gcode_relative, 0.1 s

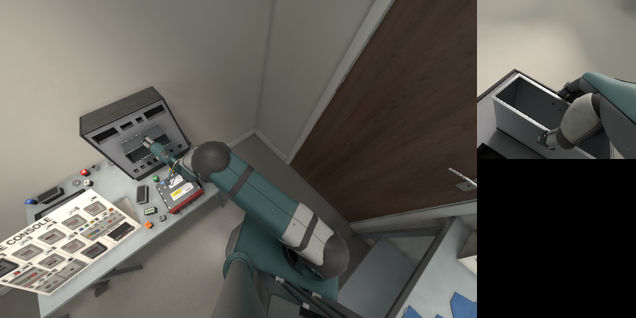R 226 712 271, 17 92 -36, 18 33 93, 51, tips 15 13 124, 22 79 126, 4 79 125. Base. Head 20 62. Camera 1 195 880, 45 16 -88, 34 -94 0

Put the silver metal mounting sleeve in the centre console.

G91 G1 X0.3 Y-0.1 Z-0.4 A1.0 B-0.3 C-0.1 S36.4
